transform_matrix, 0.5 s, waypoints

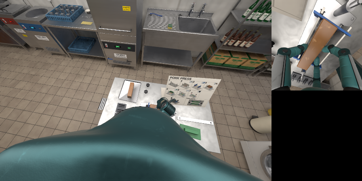R 357 -149 116, 0 0 -100, -100 0 0, 42, tips 0 -38 152, 22 13 150, -21 12 151. Base. Camera 95 11 866, 47 8 -88, 17 -99 0
matrix: -0.004 -1.000 0.002 0.357 -1.000 0.004 -0.004 -0.149 0.004 -0.002 -1.000 0.116; gripper: 0.042; thumb: 0.000 -0.038 0.152; index: 0.022 0.013 0.150; middle: -0.021 0.012 0.151
base: 0.000 0.000 0.000

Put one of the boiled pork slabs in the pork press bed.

matrix: -0.004 -1.000 0.004 0.357 -1.000 0.003 -0.004 -0.149 0.004 -0.004 -1.000 0.108; gripper: 0.027; thumb: 0.000 -0.014 0.143; index: 0.020 -0.001 0.147; middle: -0.011 -0.005 0.143
